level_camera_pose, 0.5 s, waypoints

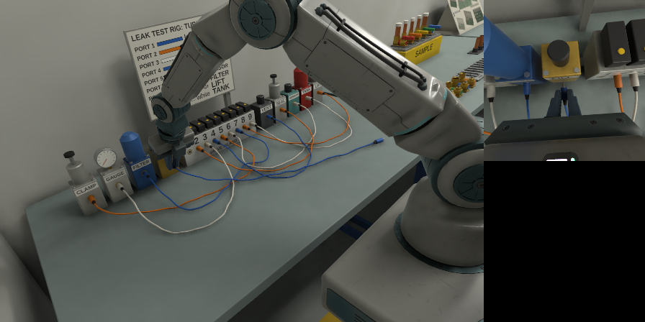R -254 446 752, -27 91 33, 78 0 63, 11. Base. Camera 1353, -6 52 85, 99 12 0
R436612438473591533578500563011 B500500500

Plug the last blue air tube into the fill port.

R433611442473590534578500562001
